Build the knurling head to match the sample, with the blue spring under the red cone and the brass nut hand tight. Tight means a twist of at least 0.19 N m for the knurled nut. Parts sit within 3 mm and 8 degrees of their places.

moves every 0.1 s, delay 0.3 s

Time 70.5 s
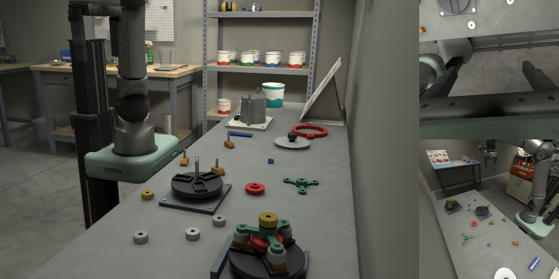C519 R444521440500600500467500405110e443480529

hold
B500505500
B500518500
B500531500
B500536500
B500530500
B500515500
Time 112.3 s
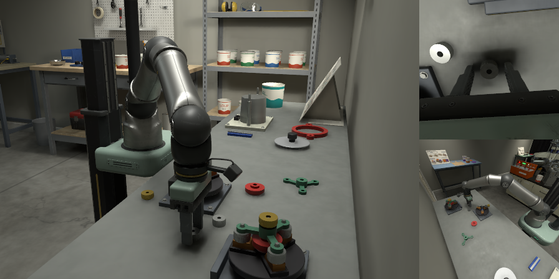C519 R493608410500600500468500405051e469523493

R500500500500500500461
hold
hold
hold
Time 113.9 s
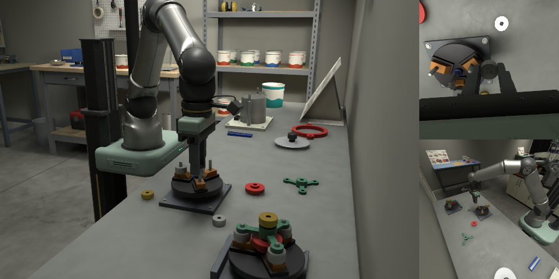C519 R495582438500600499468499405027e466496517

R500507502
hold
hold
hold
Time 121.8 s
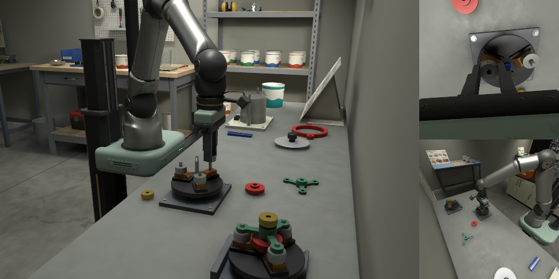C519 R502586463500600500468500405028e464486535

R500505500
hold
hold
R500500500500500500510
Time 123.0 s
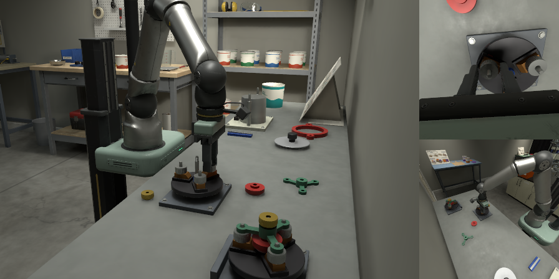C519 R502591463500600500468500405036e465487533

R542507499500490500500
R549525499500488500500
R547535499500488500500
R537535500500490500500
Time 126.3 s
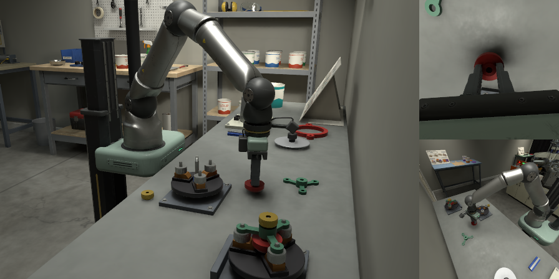C519 R531600463500600500494500400023e480498524

R455465492500491500500
R450472491500491500500
R449484491500492500500
R454495492500493500500
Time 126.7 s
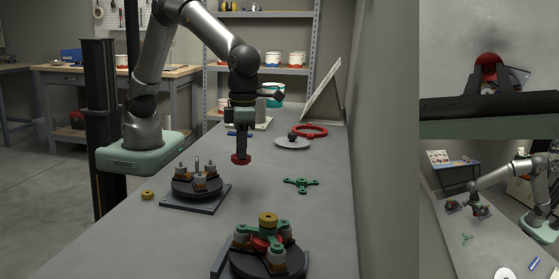C519 R519580461500600500506500400023e469490530

R469503494
R485507497
R496505499500500501500
hold
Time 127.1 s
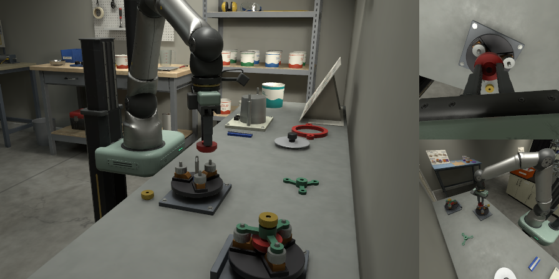C519 R498573457501600500518500402023e459485534

hold
hold
R500503500
R500506500
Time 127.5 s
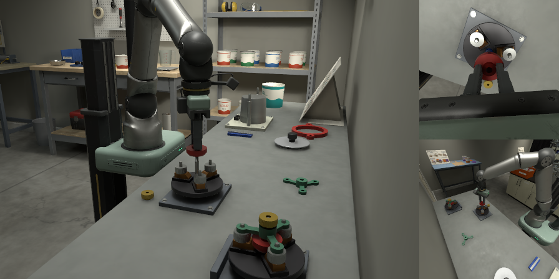C519 R494575456500600500519500402023e458485533

R500509500
R500511501
R500512501
R500510500
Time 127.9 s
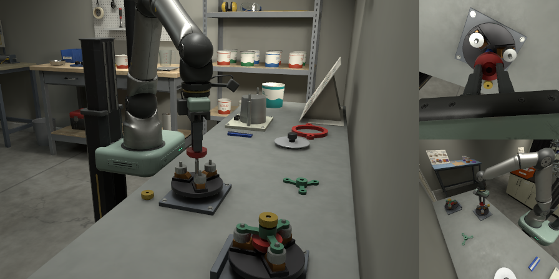C519 R494577456500600500519500402023e458485533

R500506500
hold
hold
hold
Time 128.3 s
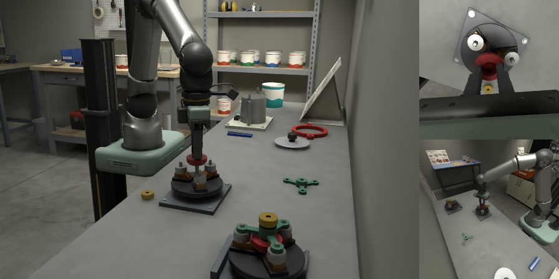C519 R494582456500600500519500402023e459486532

R500510500
R500520500
R500519500
R500512500
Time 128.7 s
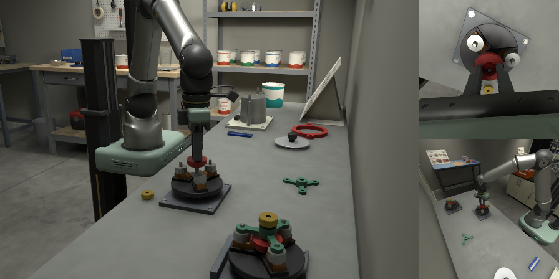C519 R494583456500600500519500402023e459486531

R500505500
R500502500500500500510
R500500500500500500508
hold
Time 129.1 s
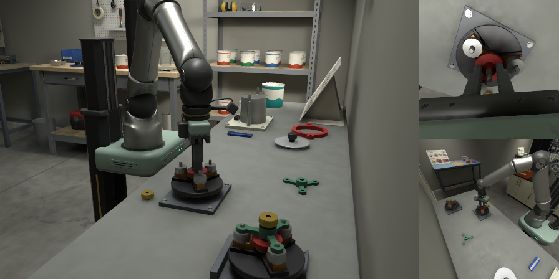C519 R494590456500600500519500402023e460488529

hold
R500498501
R500491500
R500481500
R500471500
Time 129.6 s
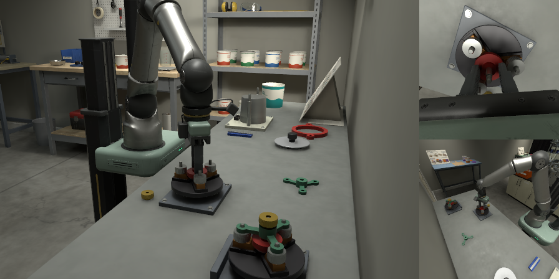C519 R494590456500600500519500402031e460488528

R502466501500500500521
R514478504500499500500
R529494506
R543507509500498500500
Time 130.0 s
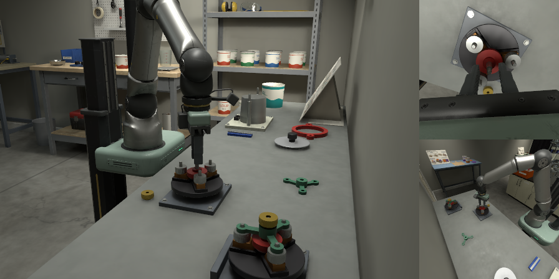C519 R494582456500600500519500402031e459486531

R551513512500496500500
R556515513500495500500
R556517513500495500500
R555518513500496500500
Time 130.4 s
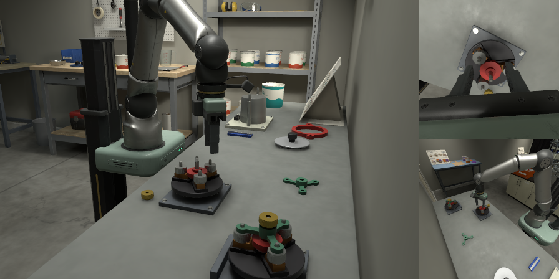C519 R505578459500600500521500402052e462487532

R554519513500496499500
R554520512500495499500
R553521512500495500500
R552522512500496500500
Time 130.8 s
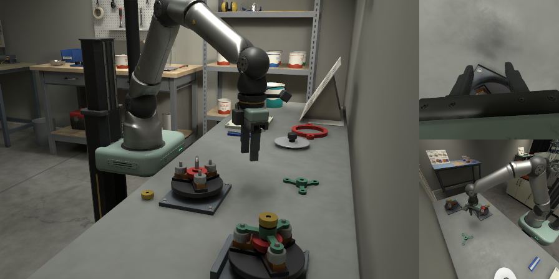C519 R530585465499600500528500404052e474493528

R548522511500497499500
R535519508500498499500
R520514504
R508506502
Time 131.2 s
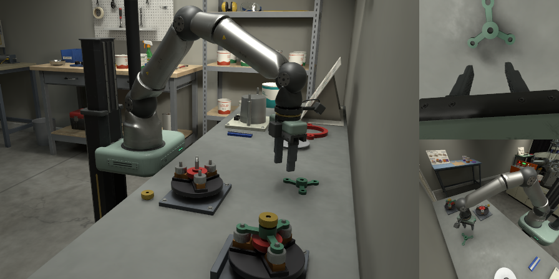C519 R554594470499600500534500406052e489504524

R502502500
hold
hold
hold
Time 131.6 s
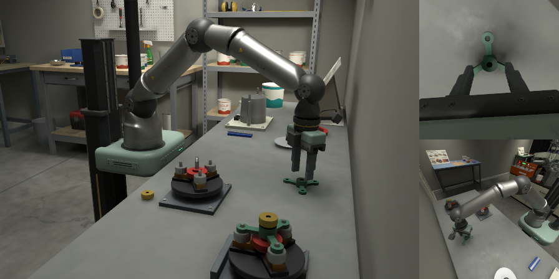C519 R564601473500600500536500407052e496511523

hold
R500506500
R500511500
R501512500
R500510500
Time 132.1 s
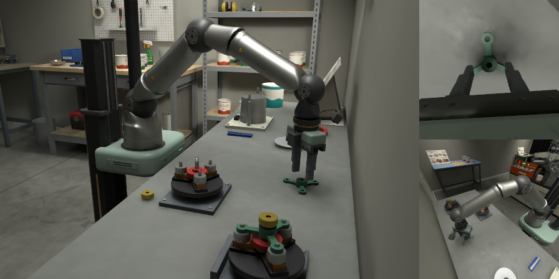C519 R564601473500600500536500407052e496511523

R500507500
R500503500
hold
R500500500500500500460
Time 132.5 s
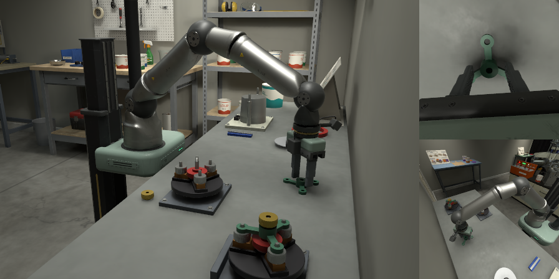C519 R565606473500600500536500407052e497512522

R500500500500500500460
R500500500500500500469
hold
hold
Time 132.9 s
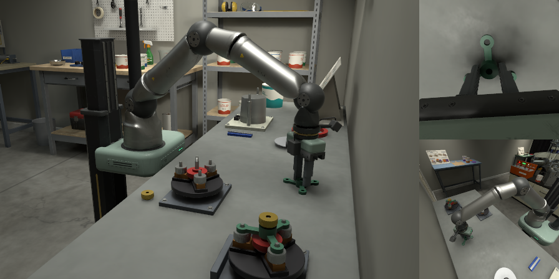C519 R565606473500600500536500407029e497513522

hold
R495493499
R489485498499499500500
R475477494499497500500
R461471491500495500500
R452469489501493500500
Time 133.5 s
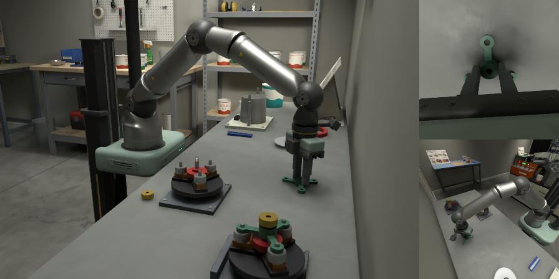C519 R563604472500600500536500407029e496512522

R451471489501492500500
R450474489500491501500
R448474488500491501500
R448475488500491500500
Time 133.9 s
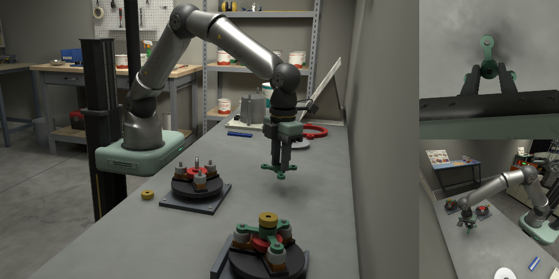C519 R546592468501600500544500410029e484501524

R447477488500491500500
R447479488500491501500
R447481488500492501500
R449488488500493500500
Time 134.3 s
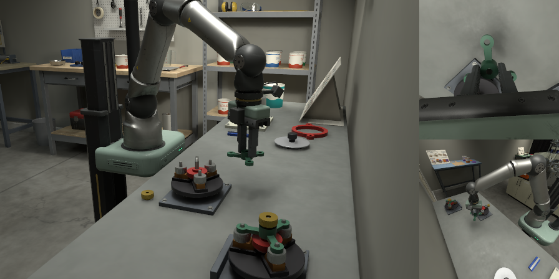C519 R523581463501600500556499417029e469491528

R455495490500495500500
R471503493500497501500
R487507497
R496506499
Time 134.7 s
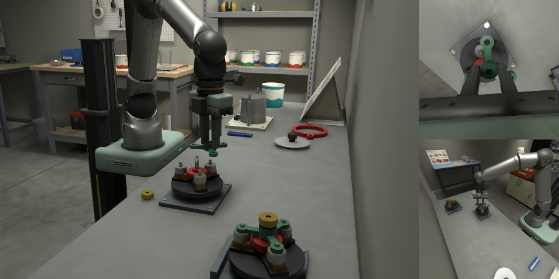C519 R499575458501600500566499425029e458486532

hold
hold
hold
R500502500
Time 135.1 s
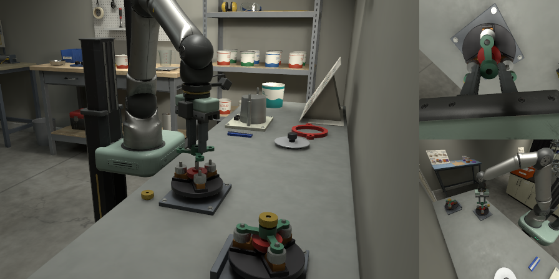C519 R494577456500600500567500426029e455485532

R500506500
R500509500
R501511500
R501512500
R500511500
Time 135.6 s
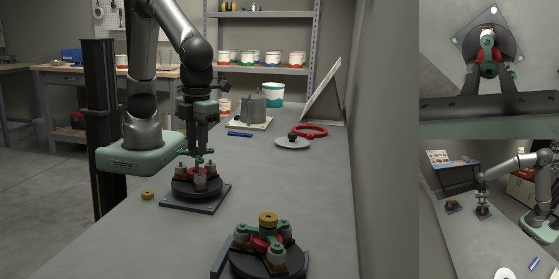C519 R494579456500600500567500426029e455486531

hold
R499508499
R499508499501500500500
hold
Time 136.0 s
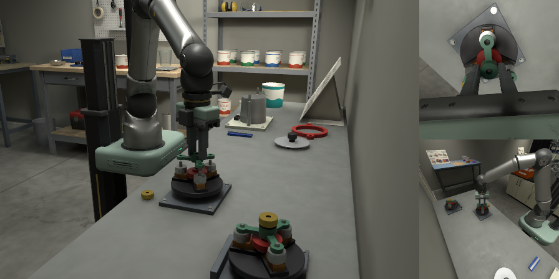C519 R494582457500600499567499426029e456486530

R499507499
R499502499
R499496499
hold
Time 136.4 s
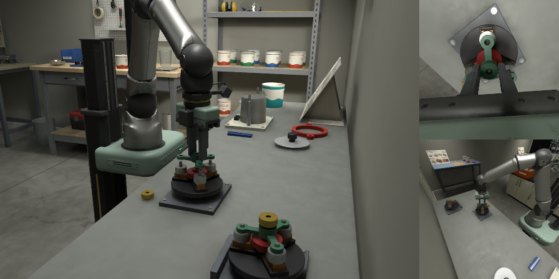C519 R494582457500600499567500426029e456486530

R500498500
R500505500
R500509500
R500508501
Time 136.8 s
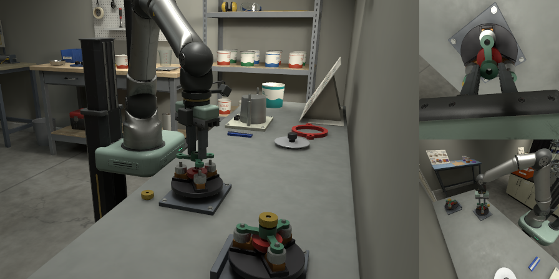C519 R494581456500600500567500426029e456486530

hold
hold
R500502501
R500497501
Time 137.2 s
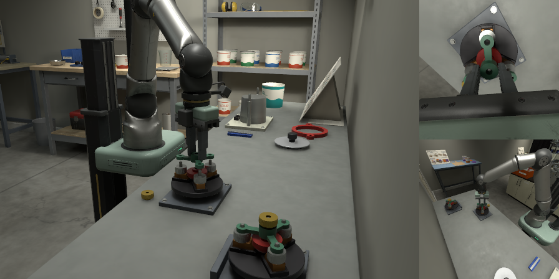C519 R494582456500600499567499426029e456486530

R500496501
R501498500
R501505500
R500510500
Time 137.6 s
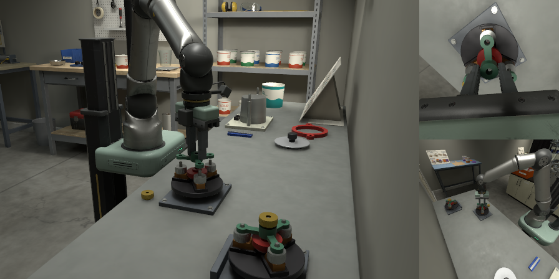C519 R494581456500600500567500426029e456486530

hold
hold
hold
R500505500
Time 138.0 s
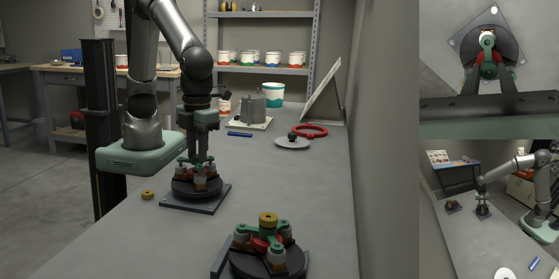C519 R494584456500600500567500426029e456487530

R500509500
R500507500
R500502500500500500510
R500500500500500500508
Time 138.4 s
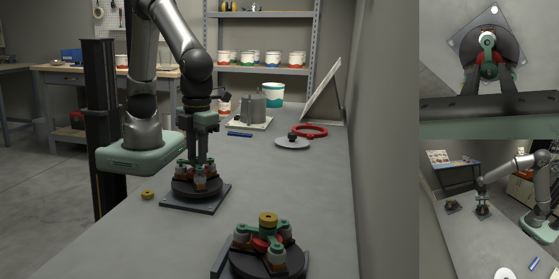C519 R494585456500600500567500426029e456487529

R500499500
R500491500
R500482500
R497476500
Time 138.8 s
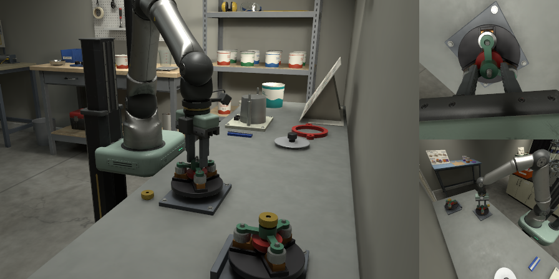C519 R494586456500600500567500426037e457487528

R492477500500500500516
R477492498500498500500
R462510496500495500500
R454524496500494500500
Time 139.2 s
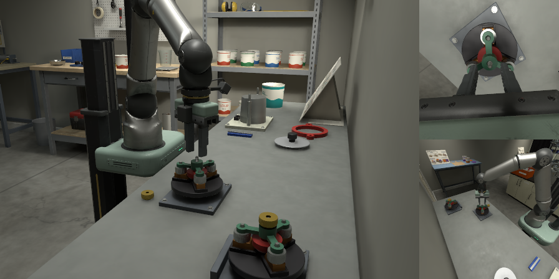C519 R493578456500600500567500426037e455486531

R453532496500493500500
R457538496500493500500
R463541497500494500500
R477534498500496500500
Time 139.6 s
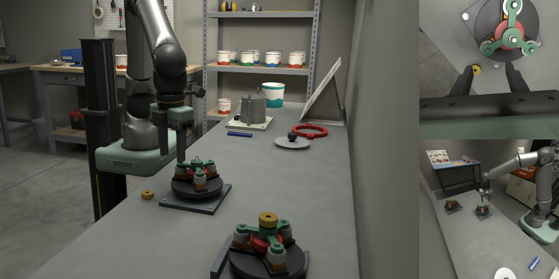C519 R476584455500600500572500431053e451484532

R490524499500498500500
R498512500
hold
hold
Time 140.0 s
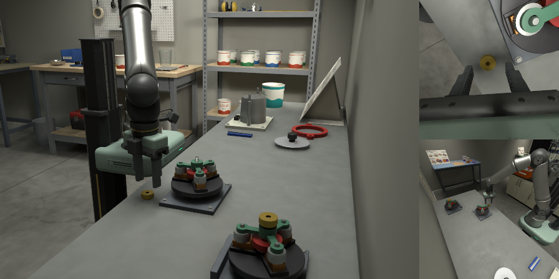C519 R463600454501600500578500437053e447487526

R500506500
R499513500
R499514500
R500511501
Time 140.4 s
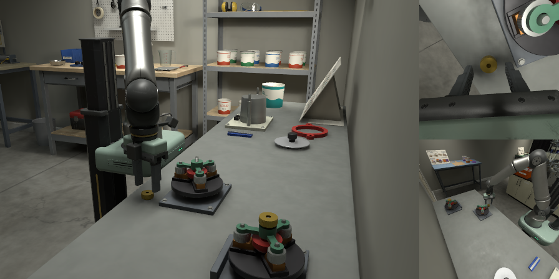C519 R463602454501600500578500437053e447488524

R500507501
hold
hold
R500500499500500501460
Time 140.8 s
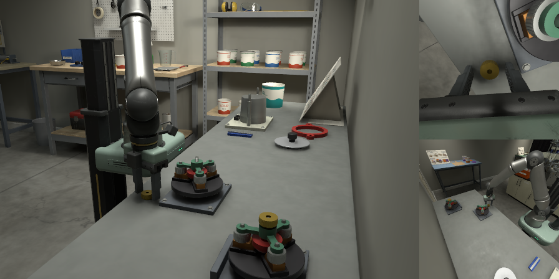C519 R462607454500600500578500437053e447490521

R500500499500500501460
R501500500500500500467
hold
R500500500
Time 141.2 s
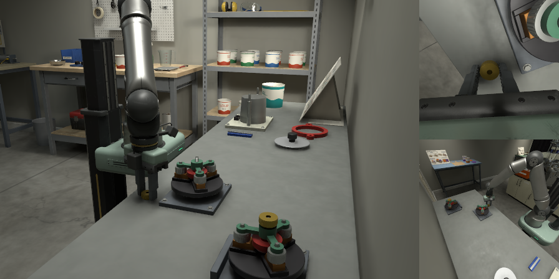C519 R462608454500600500578500437030e448490521

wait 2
R500492500
R501482500500498500500
R505468501500492500500
R512457501500484500500
R522454502500477500500
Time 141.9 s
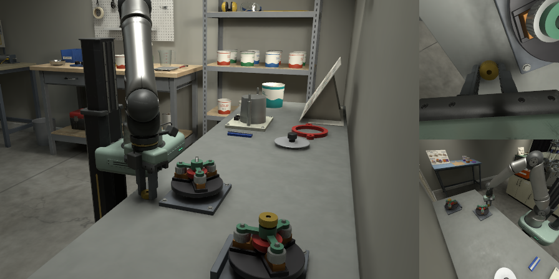C519 R462607454500600500578500437029e447489522

R532458503500472500500
R540465503500470500500
R544471503500470500500
R544482503500474500500
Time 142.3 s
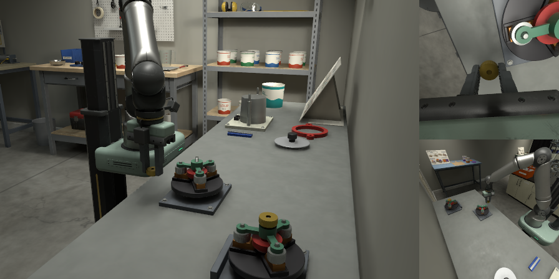C519 R468589454500600500590500457029e446485530

R540493503500479500500
R526502501500488500500
R512507501500496500500
hold
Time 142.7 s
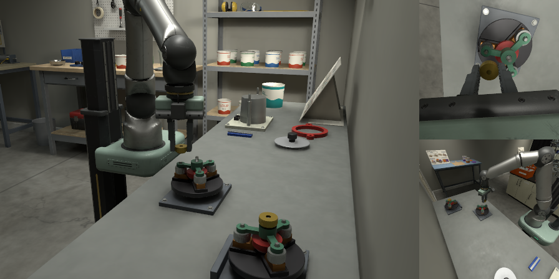C519 R487577456500600500600500499029e450484532

R501502500
hold
hold
hold
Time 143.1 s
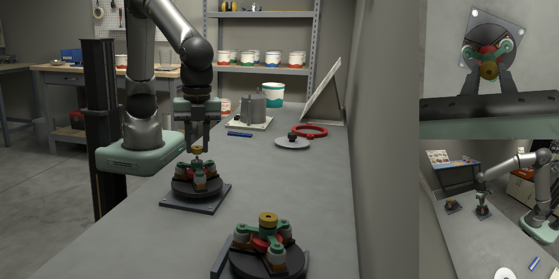C519 R494578456500600500599500511029e452486529

R499500500500492500500
R499500500500485499500
R500501500500490499500
R500503500500497500500
R500505500
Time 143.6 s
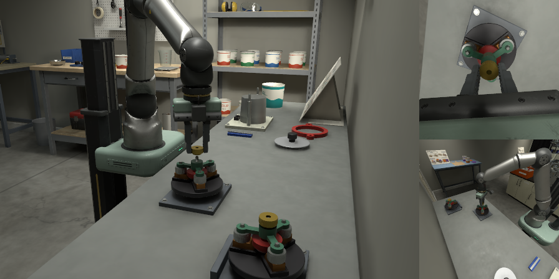C519 R494578456500600500598500519029e452486529

R500505500
R500505500
R500506500
hold
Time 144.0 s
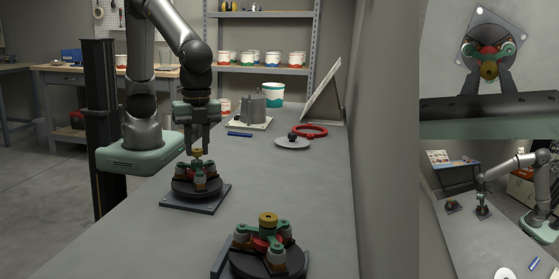C519 R494580456500600500597500524029e451486529

hold
R500500500
hold
R500500500500504500500
R500500500501524500500
R500500500501546500500
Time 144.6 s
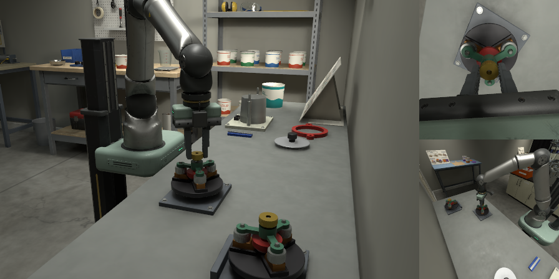C519 R494582456500600499597500524029e452487528

R500500500500556500500
R500500500500558500500
R500500500500558500500
R500500500500557500500
